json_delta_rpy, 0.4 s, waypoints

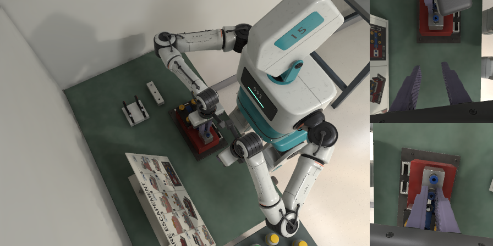R 327 -49 951, 0 0 -100, 100 1 0, 14. L 333 106 1034, 4 -27 -96, -99 -15 0, 40. Base. Camera 632 372 2118, -19 -38 -91, -88 48 -1

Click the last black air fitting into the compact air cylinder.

{"right": {"position": {"x": 0.9, "y": -0.2, "z": -1.9}, "rotation": {"roll": 0.0, "pitch": 0.0, "yaw": 0.3}, "grip": 0.21}, "left": {"position": {"x": 0.4, "y": 0.1, "z": -0.2}}, "base": {"forward": 0.1, "left": 0.0, "turn_left": 0.0}}
